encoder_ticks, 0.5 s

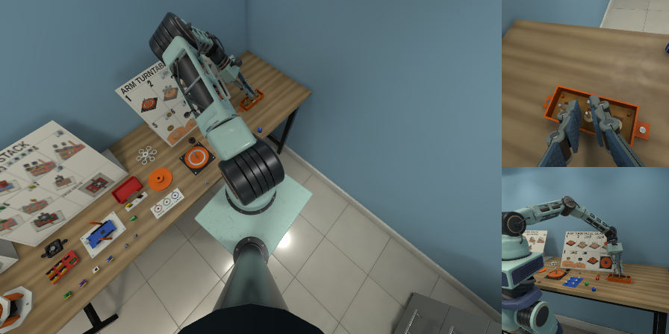R joints 17 75 -34 63 -1 67 -59, 386 -434 59, -58 -28 -77, -44 90 0, 16. Torso joints 404. Base. Camera -45 92 734, 23 -28 -93, -78 -63 0
2242,2906,1655,2767,2042,2814,1374,16,404,0,0,2048

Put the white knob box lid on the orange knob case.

2233,2877,1653,2764,2035,2845,1369,16,404,0,0,2048
